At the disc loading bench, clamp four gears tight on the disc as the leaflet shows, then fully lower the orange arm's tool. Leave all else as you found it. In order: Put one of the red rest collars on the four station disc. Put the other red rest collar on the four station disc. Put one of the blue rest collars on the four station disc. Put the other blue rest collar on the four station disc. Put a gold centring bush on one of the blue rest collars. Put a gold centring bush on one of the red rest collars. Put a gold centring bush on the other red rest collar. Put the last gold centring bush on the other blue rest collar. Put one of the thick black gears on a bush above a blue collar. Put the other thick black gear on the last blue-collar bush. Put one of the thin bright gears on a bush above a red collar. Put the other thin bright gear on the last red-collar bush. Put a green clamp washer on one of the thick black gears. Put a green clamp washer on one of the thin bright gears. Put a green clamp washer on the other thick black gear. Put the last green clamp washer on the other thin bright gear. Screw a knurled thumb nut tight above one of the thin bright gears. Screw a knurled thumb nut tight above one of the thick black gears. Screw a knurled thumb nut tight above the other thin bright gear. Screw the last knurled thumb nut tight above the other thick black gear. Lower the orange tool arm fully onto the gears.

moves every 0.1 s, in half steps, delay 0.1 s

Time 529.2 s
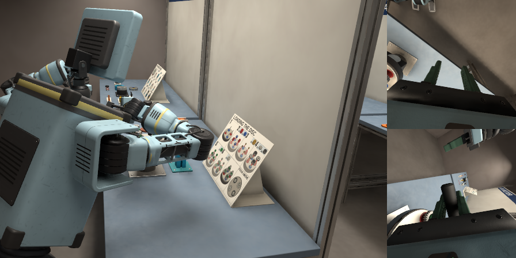C519 R420608620455530584495405532024e507608531 L370619649501600500434501575048e301593628

hold
R501504498501498496500
R500504498
R500504498501500496500
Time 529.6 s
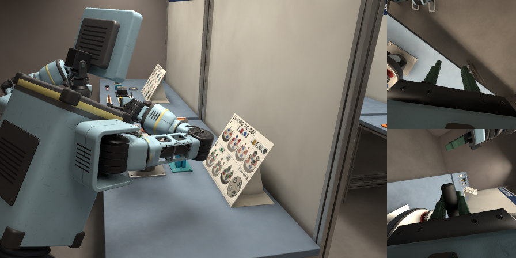C519 R420609620456531584494405531024e507608532 L369619649501600500434501575048e301593628

R501504498
R501504498501500496500e501490498
R501504498
R501504498
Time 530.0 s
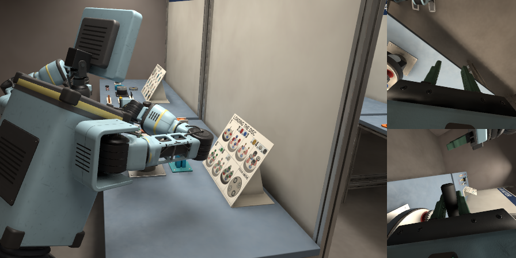C519 R420610620456531584493405531024e507608531 L369618649501600500434501575048e301593628

R500504498501500496500
R501504498
R501504498501498496500
R501506498
